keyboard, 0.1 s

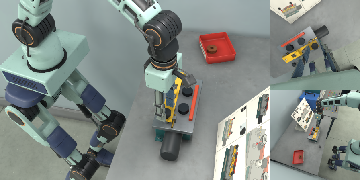R 18 720 569, 0 100 0, -50 0 -87, 46. Camera 862, -7 74 67, 100 10 0

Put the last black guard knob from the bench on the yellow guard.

> r10 w6 q6 z4
